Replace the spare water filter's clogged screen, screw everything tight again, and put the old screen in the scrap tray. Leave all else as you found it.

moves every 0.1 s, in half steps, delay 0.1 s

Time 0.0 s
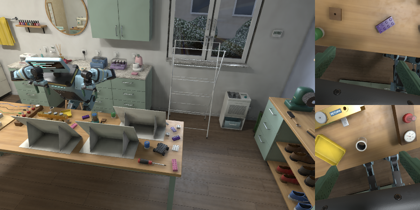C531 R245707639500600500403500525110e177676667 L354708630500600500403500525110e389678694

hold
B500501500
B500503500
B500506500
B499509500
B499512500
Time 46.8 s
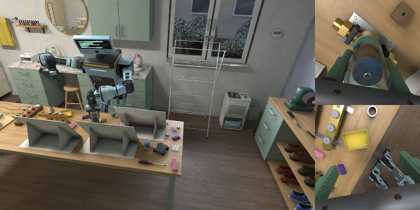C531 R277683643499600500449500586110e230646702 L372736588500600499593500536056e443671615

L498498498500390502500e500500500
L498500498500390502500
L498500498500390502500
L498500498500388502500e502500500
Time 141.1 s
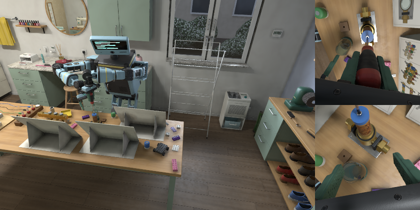C531 R355722608538582457425500434089e273661676 L371691587500600501459501409029e443644614

L499508496498436498500
L502508498498464500500
hold
hold
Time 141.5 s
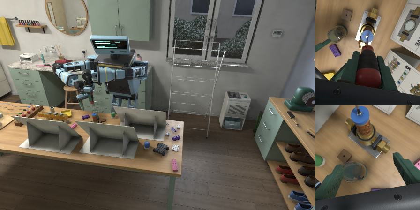C531 R355722608538582457425500434089e273661676 L372691587499600501497501400029e443643615

hold
L499506496500504498500
L499502496500506498500
L500496498
L502490500498502500500
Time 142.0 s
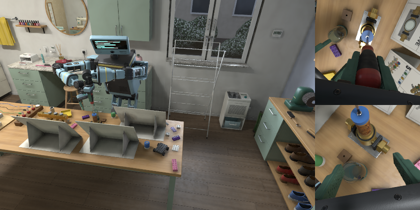C531 R355722608538582457425500434089e273661676 L371691587500600501495501400029e443643615

hold
L500496500
hold
hold
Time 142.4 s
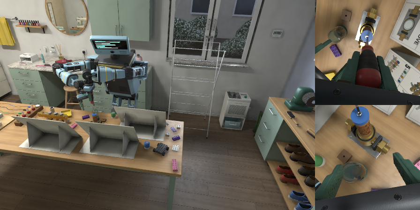C531 R355722608538582457425500434089e273661676 L372689587500600500495500400029e443642615

L500500500500524500500
L500500502500550500500
L500500502500576500500e500502500
L500500502500596500500
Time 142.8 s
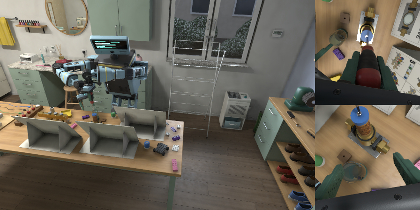C531 R355722608538582457425500434089e273661676 L372689587500600500477500403029e443643615

L500500502500604500500
L503502504500608500500
L500498502500608500500e502504498
L500500500500606500500
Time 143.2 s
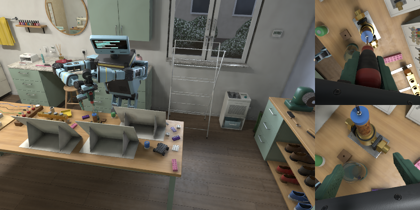C531 R355722608538582457425500434089e273661676 L372689587500600500412500453029e444644614

L500500502500606500500
L500496500500608500500e500502500
L502502500500606500500
L502500500500606500500
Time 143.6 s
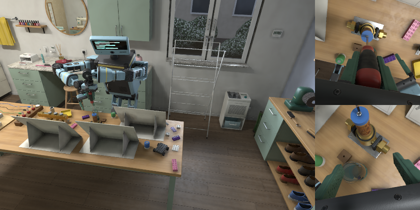C531 R355722608538582457425500434089e273661676 L372689587500600500402500521029e444646614

L502498500500608500500e502504500
L504500499500606500500
L502500498500606500500
L502500498500606500500e500504500
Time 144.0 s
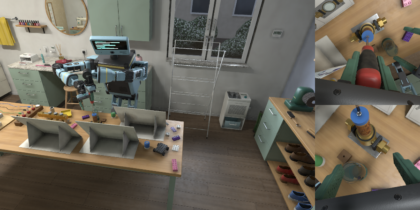C531 R355722608538582457425500434089e273661676 L372689587500600500454500589029e444648613

L500500498500608500500
L500498500498608500500
L500502498500606500500e500504500
L502498498500608500500
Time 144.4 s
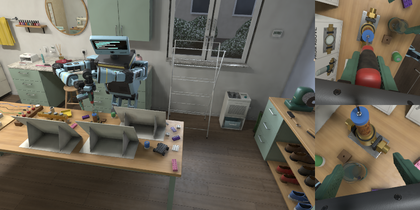C531 R355722608538582457425500434089e273661676 L372689587500600500522500598029e444649613

L500498498500608500500
L498500498500606500500
L498500498500606500500e500500502
L498500502498604500500
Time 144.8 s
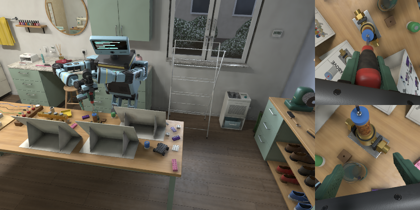C531 R355722608538582457425500434089e273661676 L372689587500600500585500553029e443650613

L500500502498586500500
L500500500500564500500
L499500496502536500500
L498500498
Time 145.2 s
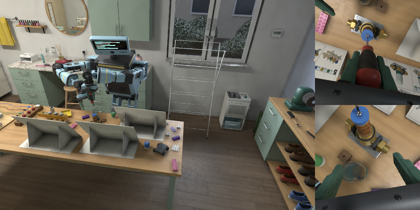C531 R355722608538582457425500434089e273661676 L372689587500600500599500489029e443650613

hold
hold
L500504500
L500506500
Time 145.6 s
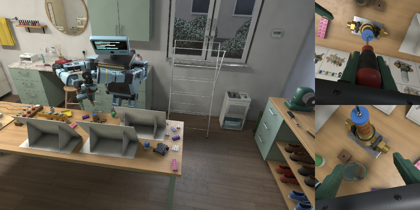C531 R355722608538582457425500434089e273661676 L372689587500600500599500487029e442650613

L502508500
L502508500
L500508502
L502508502498498500500
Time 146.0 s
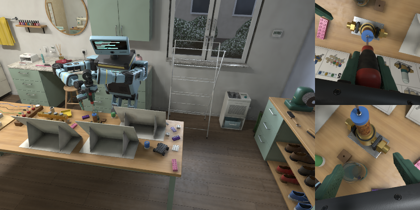C531 R355722608538582457425500434089e273661676 L372690587500600501599500487029e443651613

L502508500500482500500
L502508500500460500500e502496500
L500508500500428498500
L500506502500404498500
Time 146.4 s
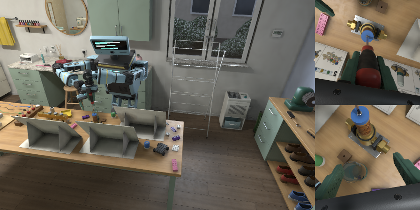C531 R355722608538582457425500434089e273661676 L372691587499600500600501507029e444650613

L502506498502392500500e502498500
L502508502500390500500
L502508500500390500500
L502508500500390500500e502498500
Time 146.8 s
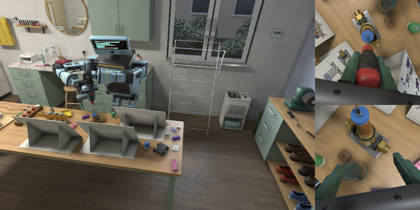C531 R355723608538582457425500434089e273661676 L373691587500600500573500569029e444650613

L500508498502390500500
L498508500500388498500
L496508501500390498500e500496500
L500508500500390500500
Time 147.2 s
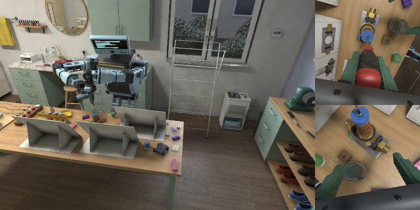C531 R355723608538582457425500434089e273661676 L372690588500600500491500600029e444649613

L500508498500390500500
L500508498500390500500e500494502
L496508499500390498500
L496508501498390498500
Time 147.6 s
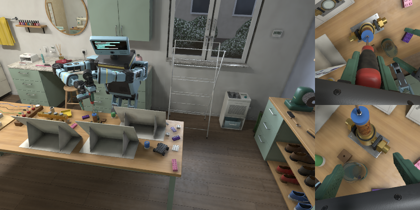C531 R355722608538582457425500434089e273661676 L372690588500600501428499569029e444648613

L496508499498390498500e500496502
L499508494500390500500
L499508494500390500500
L500508498498390500500e502492500
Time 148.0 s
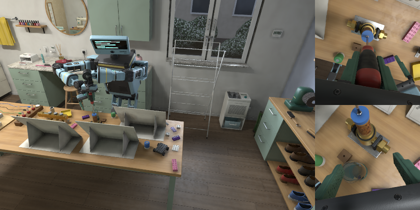C531 R355723608538582457425500434089e273661676 L372690588500600501400500496029e443646614

L497508496498390498500
L497508495500390498500
L499508494500390498500e501492504
L502508498498394500500
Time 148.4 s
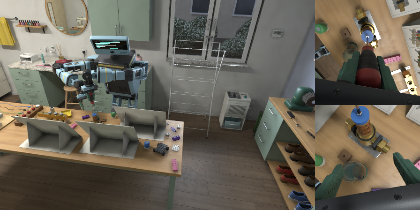C531 R355722608538582457425500434089e273661676 L371690587500600501442501419029e443644614

L502508498498412500500
L500508498498434498500
L499508496500464498500
hold
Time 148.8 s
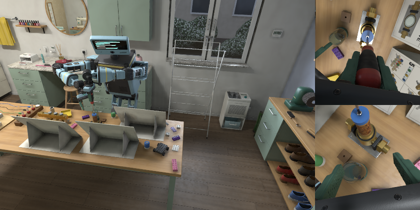C531 R355722608538582457425500434089e273661676 L371690587500600501495501400029e443644615

hold
L502508498498500500500
hold
hold
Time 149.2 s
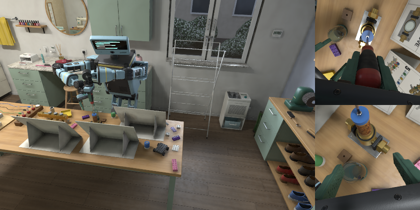C531 R355722608538582457425500434089e273661676 L372690587499600501498501400029e443644614

L500504498498504498500
L500500498498508498500
L500494498
L500490498
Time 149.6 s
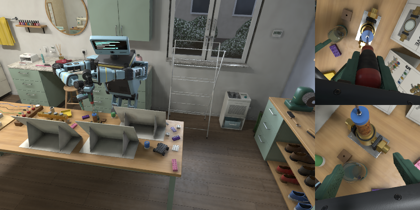C531 R355722608538582457425500434089e273661676 L371690587500600501495501400029e443644615

L500490498
hold
hold
hold
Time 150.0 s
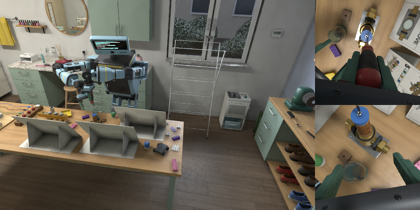C531 R355722608538582457425500434089e273661676 L371689587500600500495500400029e443643615

L500500502500524500500
L500500502500550500500e500500500
L500500502500576500500
L500500502500596500500
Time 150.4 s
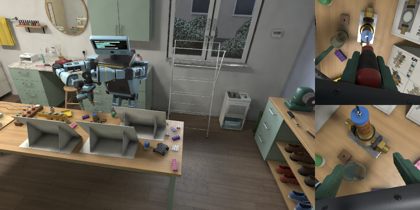C531 R355722608538582457425500434089e273661676 L371689587500600500470500405029e443643615

L500504500502604500500e500508498
L500498500502606500500
L501498504500606500500
L501498504500606500500
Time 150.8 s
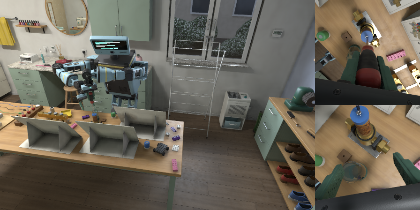C531 R355723608538582457425500434089e273661676 L371689587500600501412500453029e443645614

L502502502500606500500e504504499
L502502502500606500500
L504500499500606500500
L504502499500608500500
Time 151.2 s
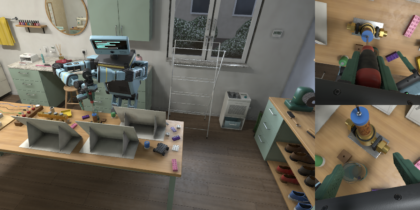C531 R355722608538582457425500434089e273661676 L372689588500600500404500529029e444646614

L502500500500608500500e502502500
L502500500500608500500
L502498498500606500500
L502502498500606500500
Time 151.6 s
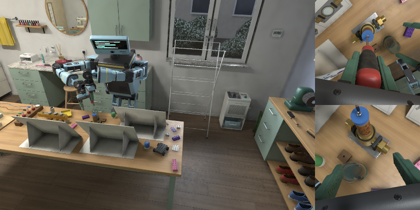C531 R355722608538582457425500434089e273661676 L372689587500600500463500593029e444648613

L500500498500608500500e500502500
L502500500500608500500
L502498502498606500500
L500498500498608500500e500502500
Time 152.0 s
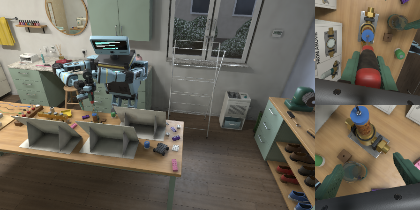C531 R355723608538582457425500434089e273661676 L373689587500600500531500595029e444649613

L499500496500608500500
L499500496500606500500
L498502498500606500500e496504499
L498498498500604500500
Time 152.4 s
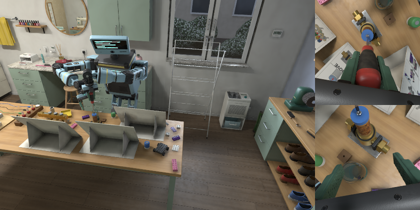C531 R355723608538582457425500434089e273661676 L373689587500600500590500544029e444650613

L498498498500586500500
L498500500500564500500
L500500500500534500500
L500500500500512500500
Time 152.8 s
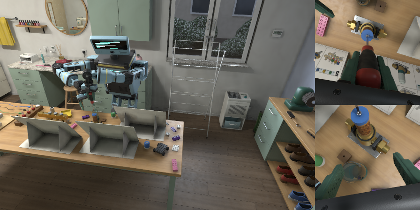C531 R355722608538582457425500434089e273661676 L372689587500600500599500489029e443651613

hold
hold
L500502500500500500500
L500506500
L500508500
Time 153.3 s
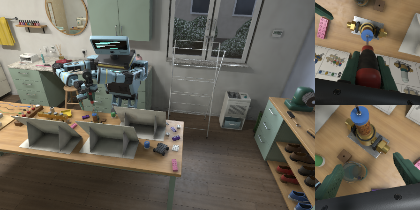C531 R355722608538582457425500434089e273661676 L372689587500600500599500487029e443651613

L500508500
L500508500e504496501
L502508498500498500500
L504506497500482500500
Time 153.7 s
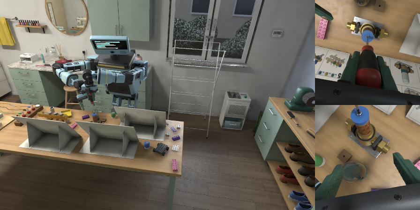C531 R355722608538582457425500434089e273661676 L372690587499600500599501487029e443651613

L500506498500458498500
L502506498500428498500
L502508500500404498500
L500508502498392498500e506496499
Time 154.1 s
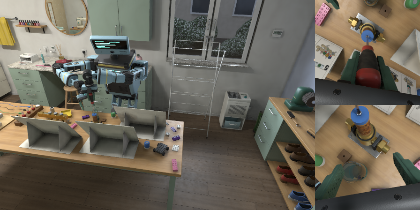C531 R355723608538582457425500434089e273661676 L372690587499600501597500525029e443651613

L500508502498390498500
L502508500500390500500
L502508500500390500500e502498500
L500508500500390500500
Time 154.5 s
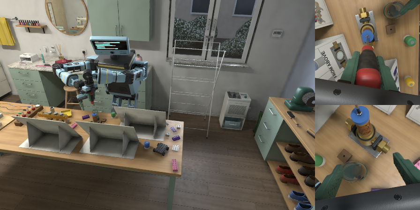C531 R355722608538582457425500434089e273661676 L373690587500600500549500587029e444650613

L500508500500390500500
L500508498500390500500e498496500
L496508499500390498500
L496508499500388498500
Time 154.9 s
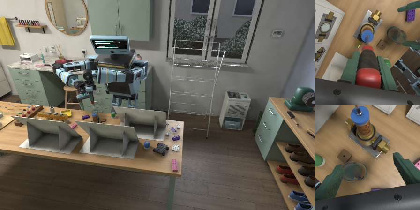C531 R355722608538582457425500434089e273661676 L372690588500600500471499596029e444649613

L498508500498390500500e502498498
L498508500498392500500
L497508496500392500500
L499508496500390500500e500494500
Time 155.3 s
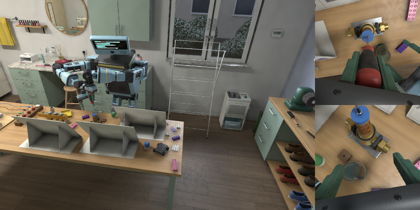C531 R355723608538582457425500434089e273661676 L372690588500600500411500545029e444648613

L499506496500390500500
L500506498498388500500
L498506498498390498500e498492502
L497508495500390498500
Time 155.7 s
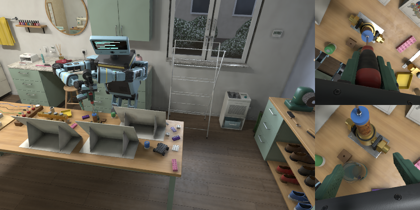C531 R355722608538582457425500434089e273661676 L372690588500600501410500457029e444646614

L497508495500390498500
L500508498498390498500e502492502
L504508497498394500500
L502508498498412500500
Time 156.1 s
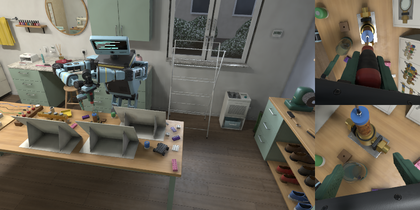C531 R355723608538582457425500434089e273661676 L372690587499600501468500405029e443645614

L499508496500436498500
L499508496500464498500
hold
hold
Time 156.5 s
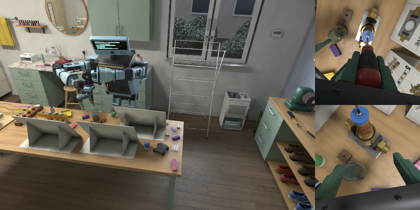C531 R355722608538582457425500434089e273661676 L371690587500600501498501400029e443644614

L502504500498504500500
L501500496500506500500
L501494496
L500490500498502498500
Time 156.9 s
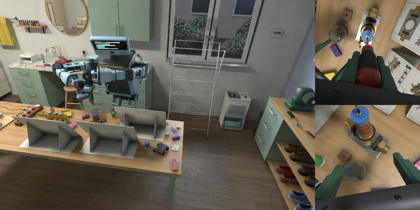C531 R355723608538582457425500434089e273661676 L372690587499600502495502400029e443645614

L500490502
hold
hold
hold
L500500500500524500500e500496502
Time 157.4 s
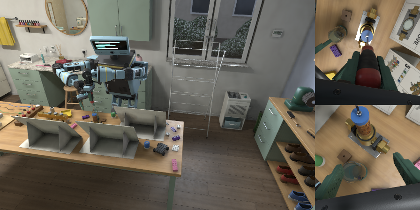C531 R355722608538582457425500434089e273661676 L372689587500600500495500400029e443644615

L500500502500550500500
L498500502500576500500
L500506500502596500500
L500498502500604500500e500504498
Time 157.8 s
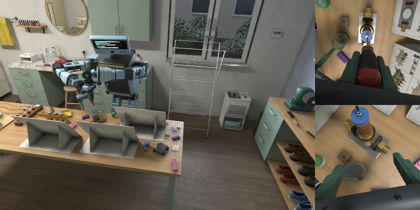C531 R355723608538582457425500434089e273661676 L372689587500600500462500408029e443644614

L500498502500606500500
L500498502500606500500
L500502500502606500500e498506498
L502500502500606500500
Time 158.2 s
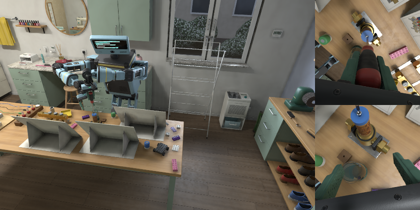C531 R355722608538582457425500434089e273660676 L372689588500600500408500461029e443646614

L502498502500606500500
L502498502500608500500
L502502500500608500500e502502500
L502502500500608500500
